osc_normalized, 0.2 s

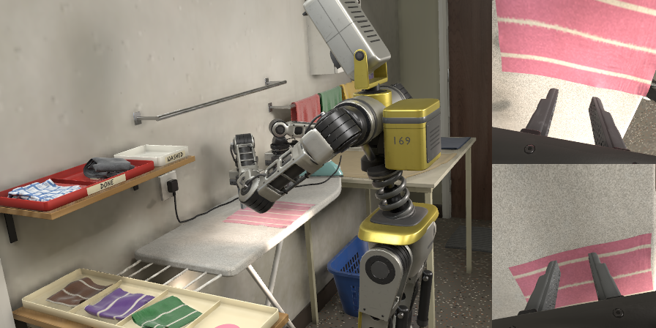R 479 -220 947, 0 0 -100, -100 -1 0, 38. L 464 30 948, 1 0 -100, -100 -1 -1, 41. Base. Camera -522 1469 1513, 55 -80 -24, -83 -54 -10

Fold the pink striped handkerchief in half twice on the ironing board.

[0.013, 0.003, -0.005, 0.005, 0.017, -0.003, 0.32, 0.005, -0.003, -0.006, 0.007, 0.005, -0.002, 0.31, 0.000, 0.000, 0.000]
